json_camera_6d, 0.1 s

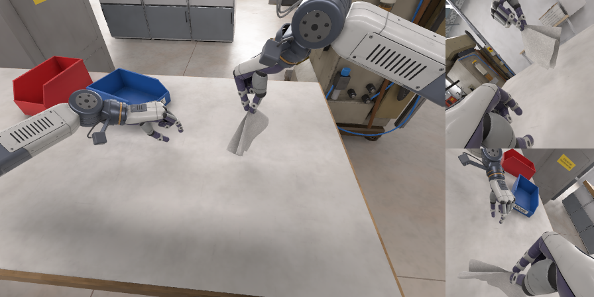R 61 -97 499, 3 70 72, -76 -45 47, 0, tips 15 38 125, 16 52 126, 6 45 63, -10 43 56, -22 41 51. L -148 -44 645, 45 49 74, -84 51 18, 22, tips 15 -21 124, 15 -72 125, 7 -43 74, -10 -40 65, -22 -39 59. Base. Camera 488, 0 -68 -73
{"right": {"position": [0.061, -0.097, 0.499], "rotation": [-0.653, 0.559, -0.511, -0.757, -0.451, 0.473], "gripper": 0.000, "thumb": [0.015, 0.038, 0.125], "index": [0.016, 0.052, 0.126], "middle": [0.006, 0.045, 0.063], "ring": [-0.010, 0.043, 0.056], "little": [-0.022, 0.041, 0.051]}, "left": {"position": [-0.148, -0.044, 0.645], "rotation": [0.295, 0.706, -0.644, -0.841, 0.512, 0.176], "gripper": 0.022, "thumb": [0.015, -0.021, 0.124], "index": [0.015, -0.072, 0.125], "middle": [0.007, -0.043, 0.074], "ring": [-0.010, -0.040, 0.065], "little": [-0.022, -0.039, 0.059]}, "base": [0.000, 0.000, 0.000]}

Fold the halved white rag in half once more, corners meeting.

{"right": {"position": [0.078, -0.089, 0.486], "rotation": [-0.652, 0.557, -0.514, -0.757, -0.448, 0.476], "gripper": 0.000, "thumb": [0.018, 0.064, 0.115], "index": [0.021, 0.029, 0.115], "middle": [0.006, 0.044, 0.063], "ring": [-0.010, 0.043, 0.056], "little": [-0.021, 0.041, 0.052]}, "left": {"position": [-0.148, -0.043, 0.645], "rotation": [0.296, 0.706, -0.644, -0.841, 0.512, 0.176], "gripper": 0.022, "thumb": [0.015, -0.021, 0.124], "index": [0.015, -0.073, 0.125], "middle": [0.007, -0.043, 0.074], "ring": [-0.010, -0.040, 0.066], "little": [-0.021, -0.039, 0.060]}, "base": [0.000, 0.000, 0.000]}
